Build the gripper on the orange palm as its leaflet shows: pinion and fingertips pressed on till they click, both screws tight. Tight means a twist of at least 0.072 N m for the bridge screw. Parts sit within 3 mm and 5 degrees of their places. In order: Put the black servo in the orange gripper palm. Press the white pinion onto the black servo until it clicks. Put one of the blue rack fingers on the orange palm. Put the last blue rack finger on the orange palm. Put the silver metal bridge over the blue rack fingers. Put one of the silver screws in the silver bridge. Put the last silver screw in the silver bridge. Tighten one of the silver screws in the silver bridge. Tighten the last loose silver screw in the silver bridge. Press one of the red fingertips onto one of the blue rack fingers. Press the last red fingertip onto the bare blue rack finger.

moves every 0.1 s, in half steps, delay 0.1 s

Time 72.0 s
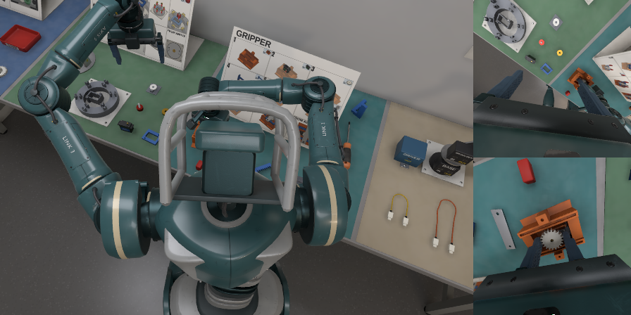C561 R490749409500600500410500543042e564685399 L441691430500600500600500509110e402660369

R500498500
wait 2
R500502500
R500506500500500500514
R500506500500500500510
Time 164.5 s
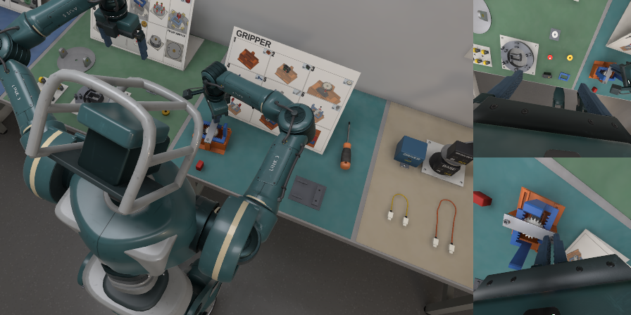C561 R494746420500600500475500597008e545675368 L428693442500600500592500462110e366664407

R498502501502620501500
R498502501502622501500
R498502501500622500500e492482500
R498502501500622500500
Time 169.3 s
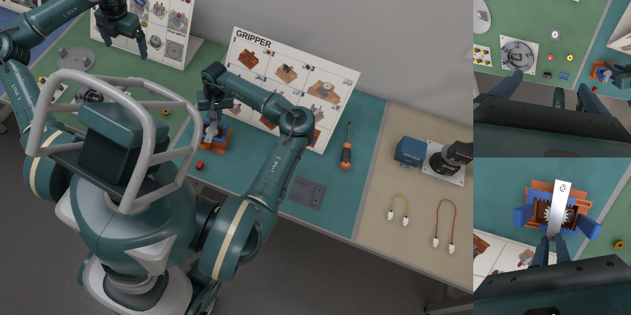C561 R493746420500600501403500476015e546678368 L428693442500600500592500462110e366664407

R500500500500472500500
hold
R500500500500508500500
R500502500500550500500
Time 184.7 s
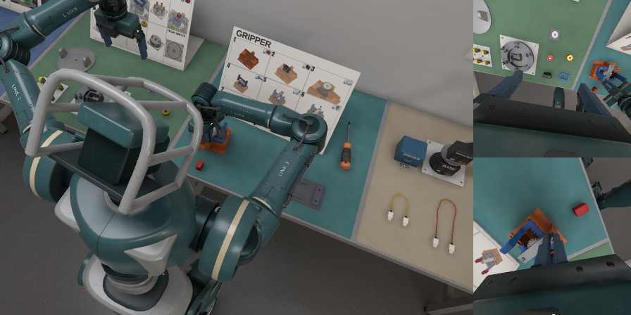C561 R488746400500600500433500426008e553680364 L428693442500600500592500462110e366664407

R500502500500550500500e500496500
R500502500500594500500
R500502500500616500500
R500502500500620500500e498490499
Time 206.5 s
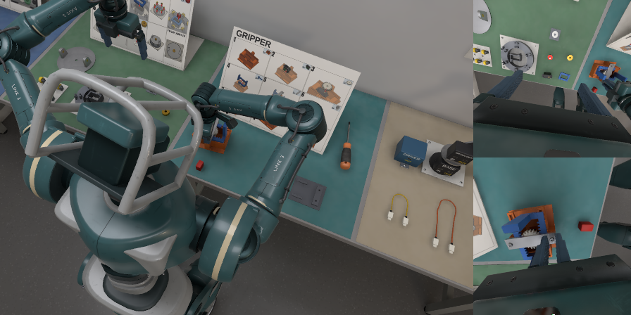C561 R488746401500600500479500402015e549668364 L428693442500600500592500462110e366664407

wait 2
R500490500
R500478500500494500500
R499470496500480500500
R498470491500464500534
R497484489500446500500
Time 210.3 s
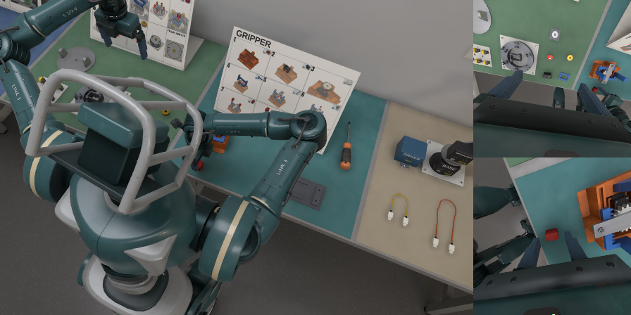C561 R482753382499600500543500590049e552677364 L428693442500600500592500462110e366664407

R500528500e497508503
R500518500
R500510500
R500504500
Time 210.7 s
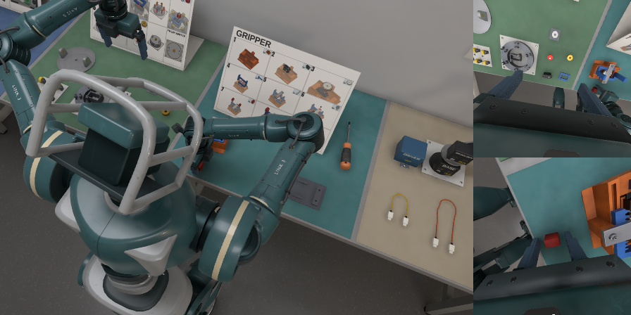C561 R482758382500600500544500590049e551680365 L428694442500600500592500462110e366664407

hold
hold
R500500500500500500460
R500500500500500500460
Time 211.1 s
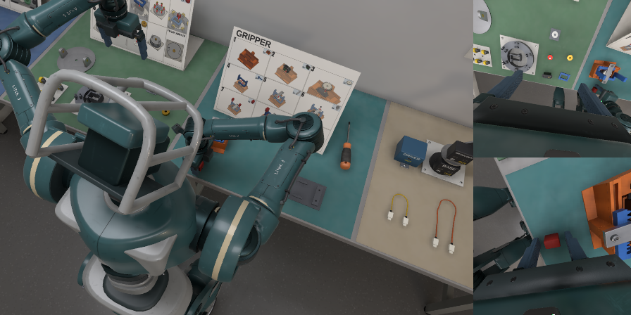C561 R482759382500600500544500590049e551680365 L428693442500600500592500462110e366664407

R500500500500500500460
R500500500500500500464
hold
hold
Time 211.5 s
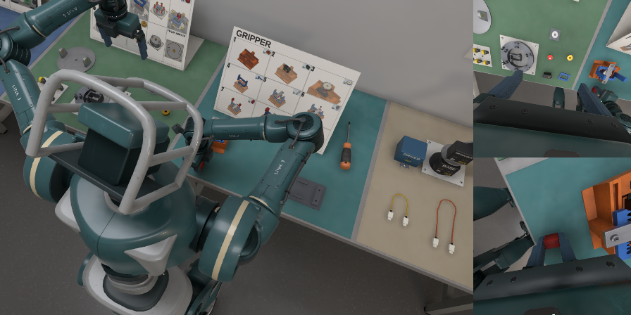C561 R482759382500600500544500590027e551680365 L428693442500600500592500462110e366664407

R500492500
R500476500
R503456505
R505440514
R507440522
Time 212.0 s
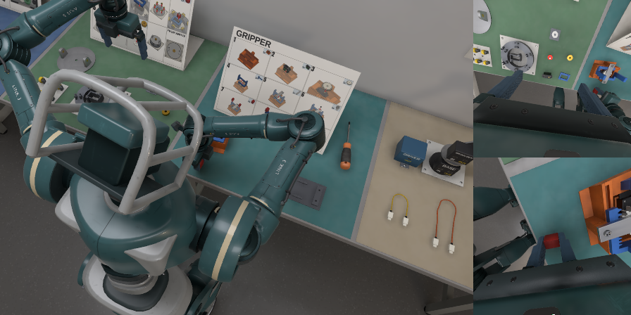C561 R482754382500600500544500590027e552677364 L428693442500600500592500462110e366664407

R507454527
R507474520
R503490511
hold
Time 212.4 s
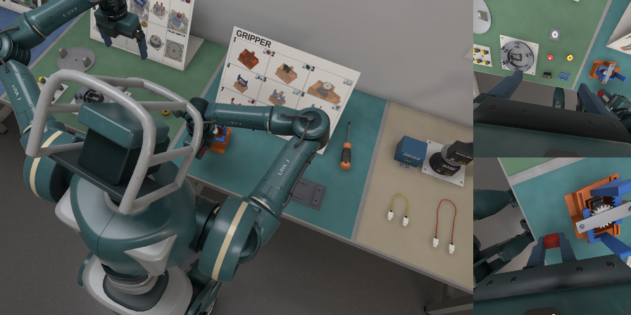C561 R484744387500600500544500590027e553673363 L428693442500600500592500462110e366664407

hold
hold
R503488505500498500500
R510472511500496500500
R521452522500492500500
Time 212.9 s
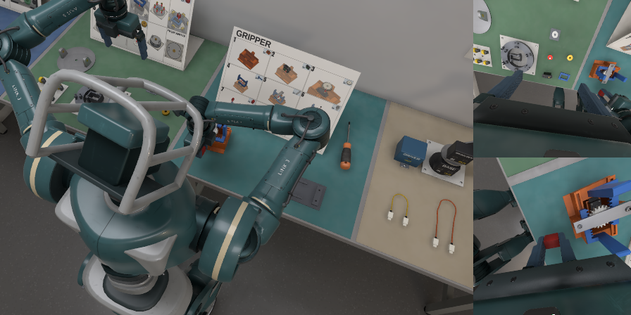C561 R484743387500600500544500590027e553672363 L428693442500600500592500462110e366664407

R531440533500490500500
R543444549500488500500
R553458559500486500500
R556476564500488500500
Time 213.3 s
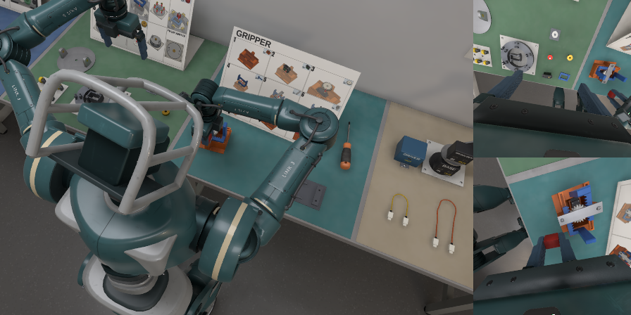C561 R490732394500600500537500593027e556668359 L428693442500600500592500462110e366664407

R553492559501490498500
R540502544501492498500
R526504527
R511504513
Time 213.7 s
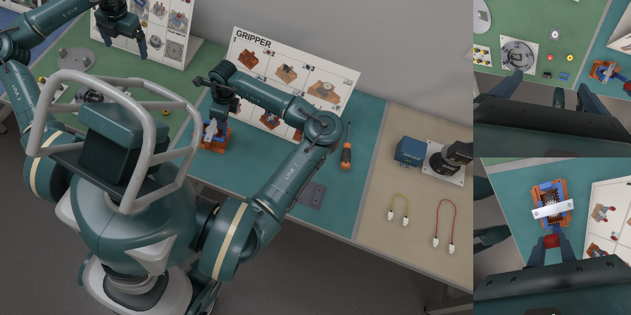C561 R501729406500600500530500595027e559669358 L428693442500600500592500462110e366664407

hold
hold
hold
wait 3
R498502499506498500500
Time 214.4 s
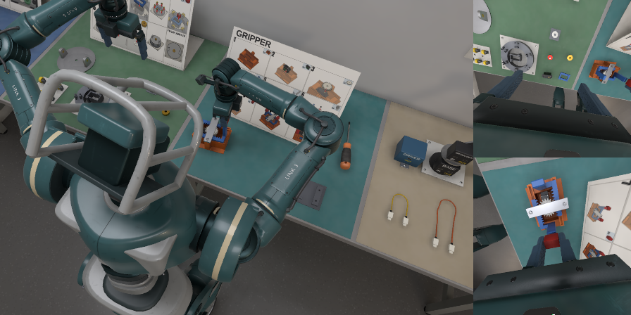C561 R502729407500600500529500596027e559670358 L428693442500600500592500462110e366664407

R499504498513498497500e506486491
R499506498520500495500
R499506498524500494500
R499506498524500496500
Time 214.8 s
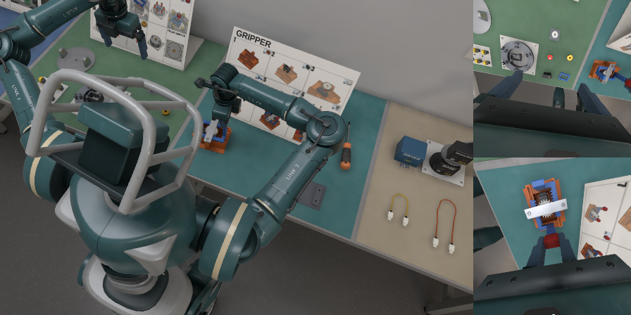C561 R502730407502600509529491595027e560668357 L428693442500600500592500462110e366664407

R499504498518500496500
R498504499509500498500
R498506499
R500506500
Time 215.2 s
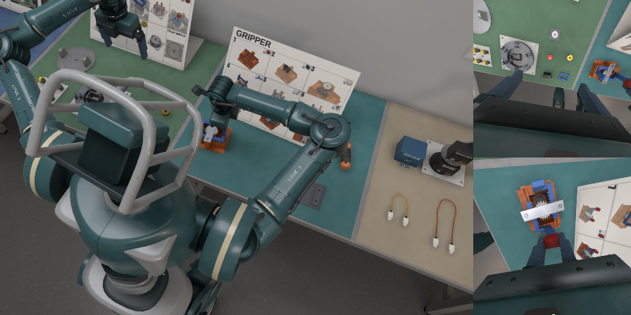C561 R502731407505598521528478593027e561667355 L428693442500600500592500462110e366664407

R500506500
R502504501
R501502502
R501502502498500501500
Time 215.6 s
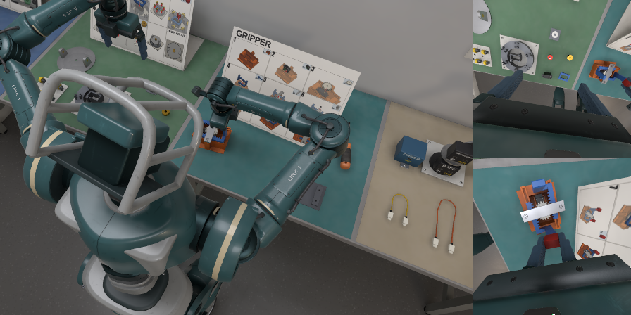C561 R502732407505598521528478593027e562667355 L428693442500600500592500462110e366664407

R499502504493500502500
R499502502484500504500
R499504502478500507500
R500506500475500508500
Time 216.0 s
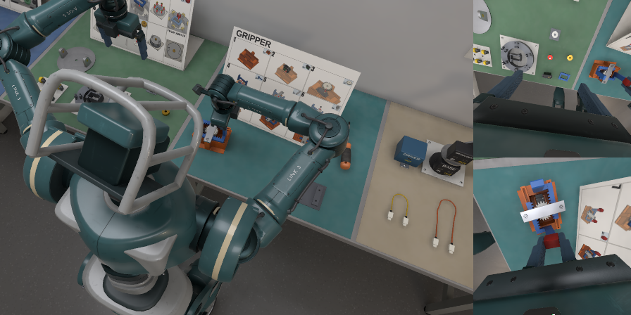C561 R502733407503599516529484594027e561668356 L428693442500600500592500462110e366664407

R500508500478500507500
R500508500487500503500
hold
hold
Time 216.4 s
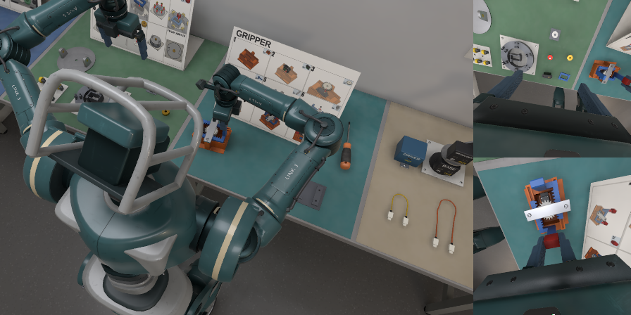C561 R502734407499600501529500596027e559671358 L428693442500600500592500462110e366664407

R500502500
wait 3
R500506500
R500510500
R500516500
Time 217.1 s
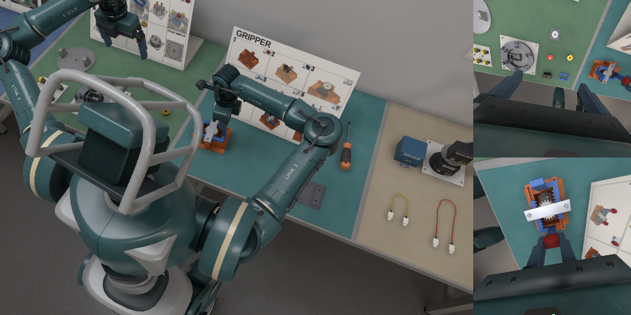C561 R502735407499600501529499596027e559671358 L428693442500600500592500462110e366664407

R500522500
R500522500
R501522498
R501520498
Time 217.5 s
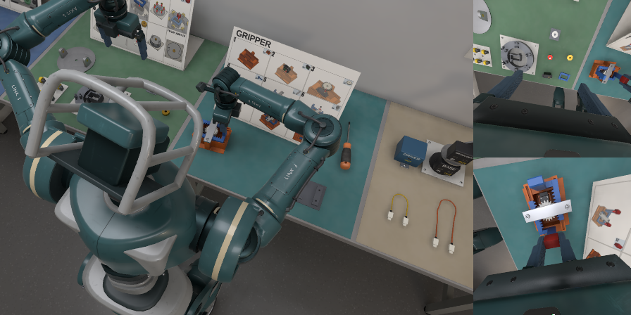C561 R502738407499600501529499596027e559673359 L428693442500600500592500462110e366664407

R501518498
hold
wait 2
R500512500
R500506500
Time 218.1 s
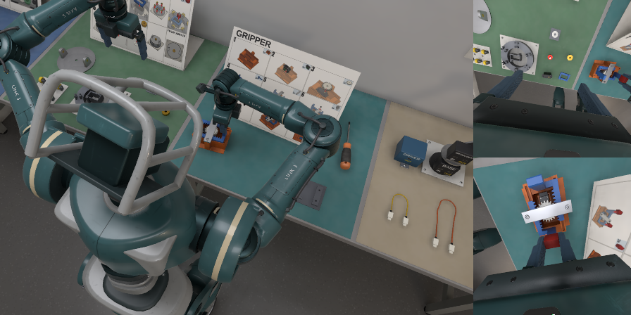C561 R502738407499600501529499596027e559673359 L428693442500600500592500462110e366664407

R501498498
R501494498
R500492500
hold
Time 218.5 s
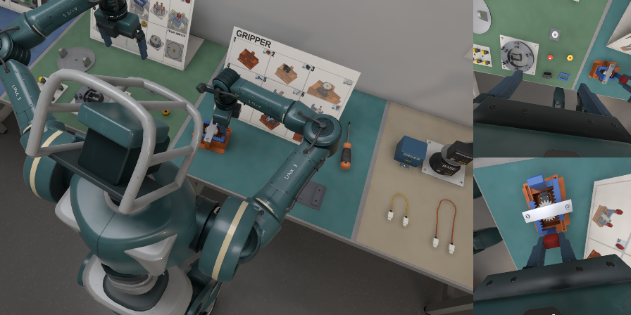C561 R502738407499600501529499596027e559673359 L428694442500600500592500462110e366664407

hold
hold
hold
R500502500
R500508500499500502514
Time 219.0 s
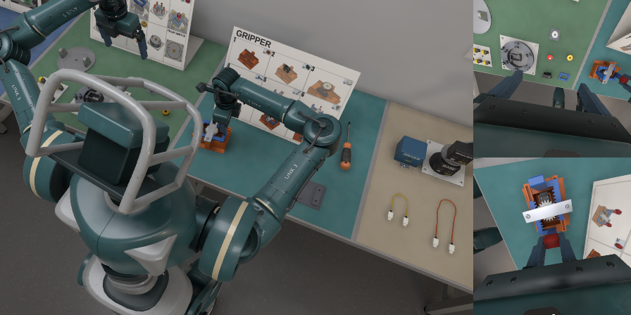C561 R502737407499600501529499596027e559673359 L428693442500600500592500462110e366664407

R500506500499500502511
hold
hold
hold
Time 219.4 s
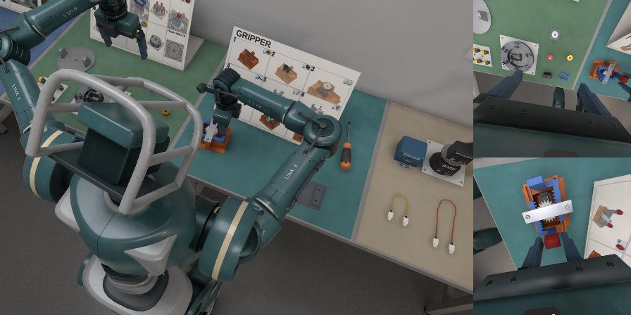C561 R502738407498600501529500596038e559673359 L428693442500600500592500462110e366664407

R500502500
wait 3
R500496500 L500496500
R500486500e498480499 L500486500e499482498
R500470500e498466499 L500470500e499466498
R500454500e500458500 L500456500e500458500
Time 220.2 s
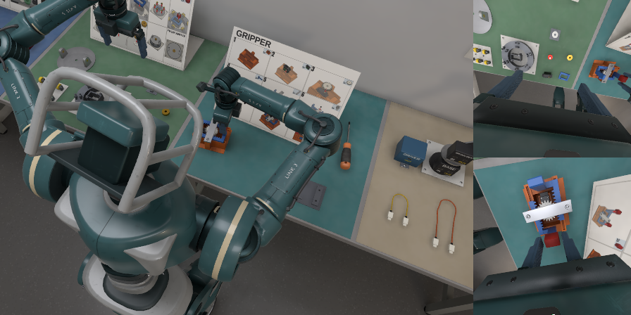C561 R502736408498600501529500596038e559672359 L428691442500600500592500462110e366662407

R500448500e500454500 L500448500e502454501
R500452500e500454500 L500450500e500454500
R500456500e500456500 L500454500e500456500
R500456500e500456500 L500456500e500456500
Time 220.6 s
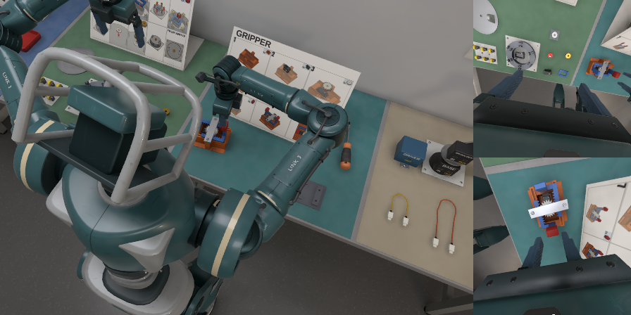C561 R502726407498600501529500596038e559662358 L428681442500600500592500462110e367653407

R500456500e500456500 L500458500e498456499
R500456500e500456500 L500456500e498456499
R500456500e500456500 L500456500e498456499
R500464500e499458502 L500464500e498458499
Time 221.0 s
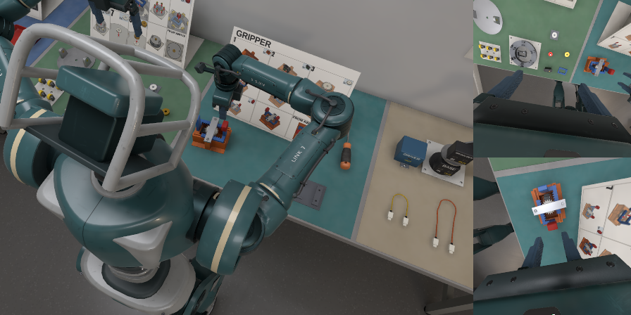C561 R502716407498600501529500596038e559653358 L428671442500600500592500462110e367643407

R500480500e499470502 L500480500e496470499
Re500486500
R500500500 L500500500
R500498500
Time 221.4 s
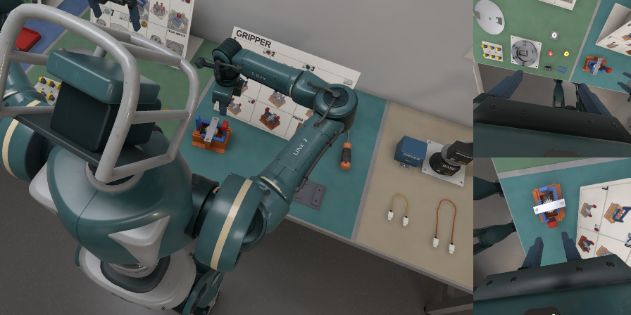C561 R502713407498600501529500596038e559647359 L428668442500600500592500462110e366637407

hold
hold
B500499501
B499497505
B497494511
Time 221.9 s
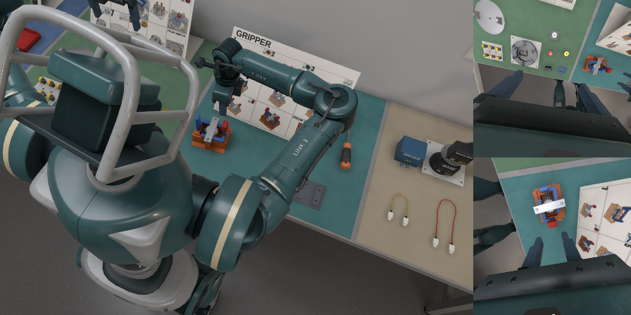C561 R502712407498600501529500596038e559647359 L428667442500600500592500462110e366637407

B495490518
B494486524
B492483530
B491480535
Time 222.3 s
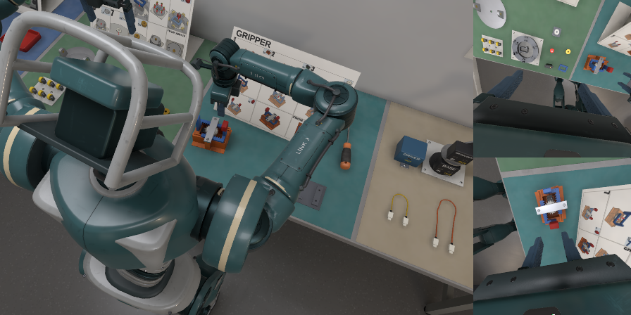C561 R500712407498600501524500597038e560647361 L425667437500600500594500466110e365637399

B490477540
B489474545
B487472551
B486469555
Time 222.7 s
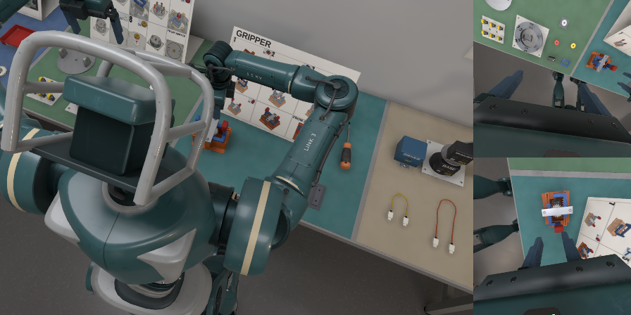C561 R496712404498600500513500599038e560647365 L417667426500600500597500478110e362637381

B486467559
B485465562
B485463565
B484461568
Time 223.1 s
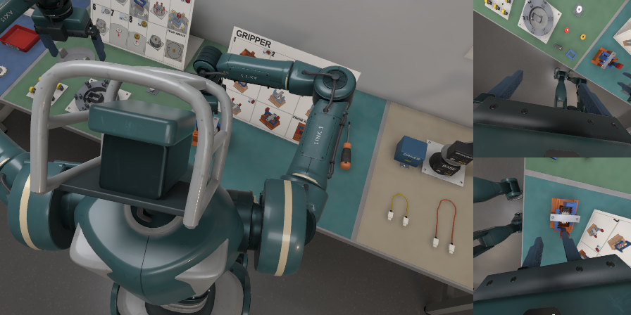C561 R490712399498600500495500600038e560647372 L409667407500600500600500495110e362637353

B484460570
B483459571
B483459572
B483459573
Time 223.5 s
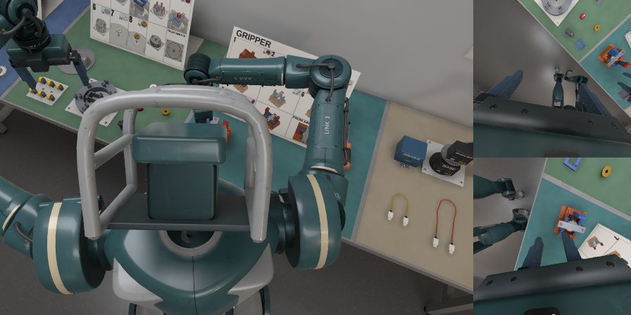C561 R484712392498600500475500597038e558647380 L403667383500600500599500515110e368637321

B483459572
B483460570
B483460570
B484461568
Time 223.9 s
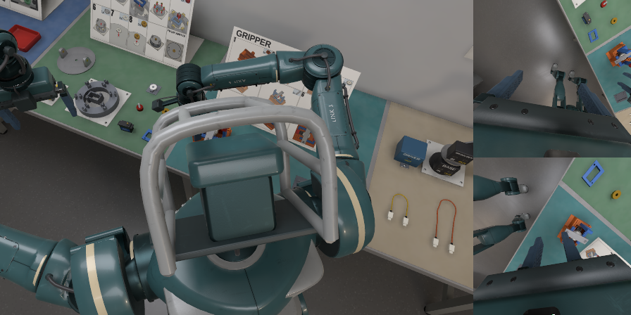C561 R480712383498600499455500589038e555647387 L402667358500600500593500536110e382637290

B485462566
B486465561
B486467559
B486469555
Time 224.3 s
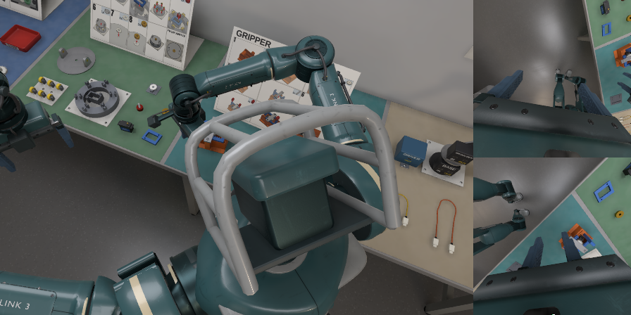C561 R477712375498600499439500579038e550647394 L407667335500600500585500553110e399637265

B487472551
B489474545
B490477540
B491480535
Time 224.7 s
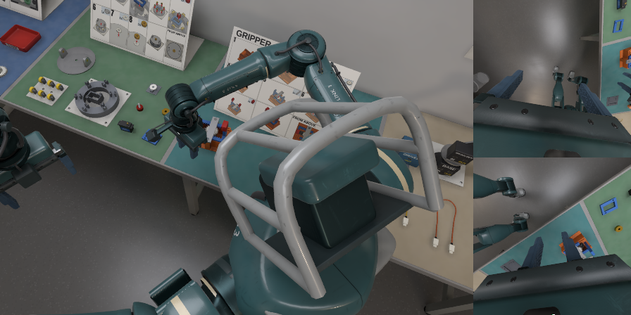C561 R477712368499600499427500569038e546647398 L413667318500600500575500566110e416637247

B492484530
B494487524
B496490517
B497494511
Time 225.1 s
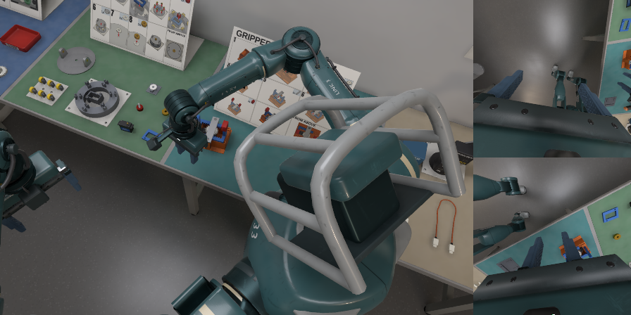C561 R477712365499600499421500562038e543647400 L418667309500600500569500572110e428637238

hold
hold
hold
hold
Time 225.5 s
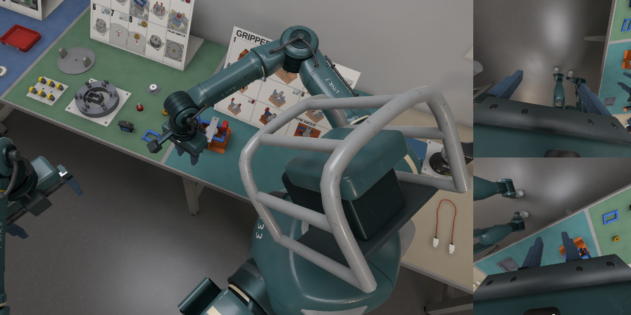C561 R477712364499600499420500560038e542647401 L419667307500600500568500573110e430637236

hold
hold
hold
hold
R500488500500510500505
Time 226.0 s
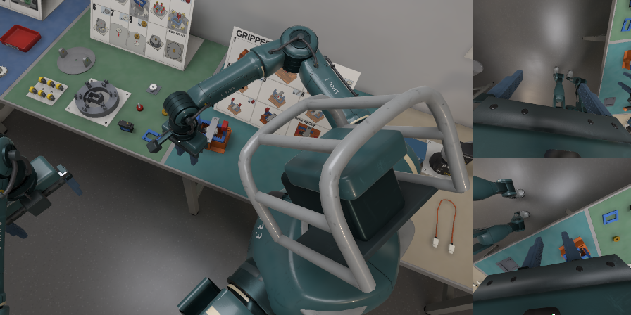C561 R477712364499600499420500560038e542647401 L419667307500600500568500573110e430637236

R501472502500522500500
R506454510500538500500
R517448521501552498497
R533452542501562498500
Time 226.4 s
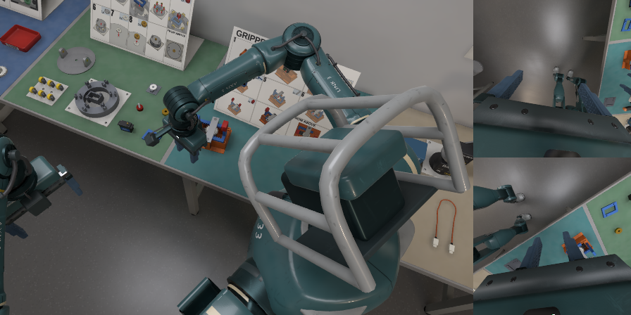C561 R477707365498600499430500572043e544644401 L419667307500600500568500573110e430637236

R548464560500564500500
R561476576500566500500
R567484584499566498500e586488527
R570486589499568498500
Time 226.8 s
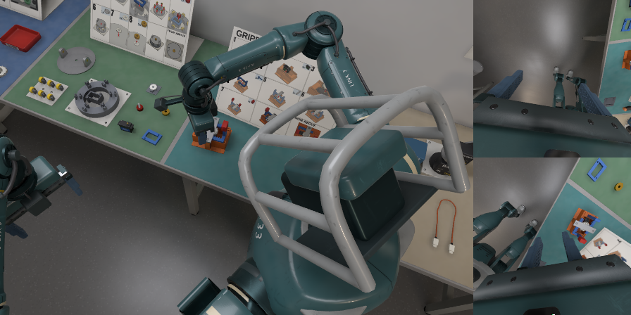C561 R487699376498600499470500595040e557639406 L419667307500600500568500573110e430637236

R568484586501568498500
R568484586501568498500
R568484586501566498500
R568486586501566498500
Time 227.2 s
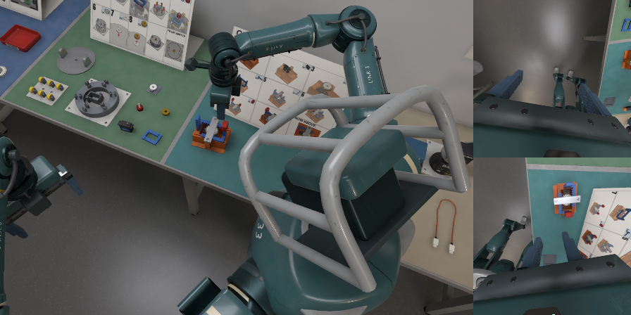C561 R501695394499600499520501598040e576639409 L419667307500600500568500573110e430637236

R568486586501566498500
R568484586501568498500e566502494
R566484586501566498500e558500492
R566484586501566498500
